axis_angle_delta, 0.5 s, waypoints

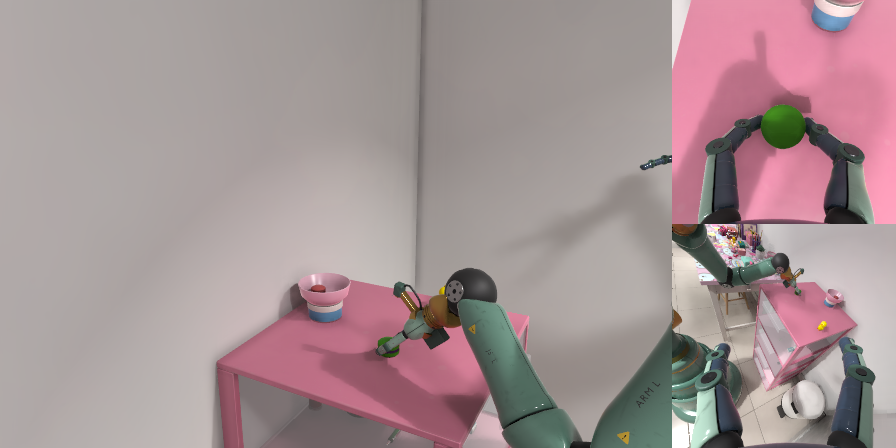R 374 -62 249, -15 90 -42, 90 29 31, 83, tips 0 -50 96, 0 49 97. L 369 426 30, 59 44 -68, 60 -80 0, 27, tips 0 19 96, 0 -19 97. Camera -321 679 436, 93 -24 -28, -25 -97 -2

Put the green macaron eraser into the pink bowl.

right position: 0.1 0.0 0.0
left position: 7.6 2.1 5.4; rotation: -0.52 0.80 -0.29 10.9; gripper: 1.1; thumb: 0.0 -0.6 -0.1; index: 0.0 0.9 -0.2
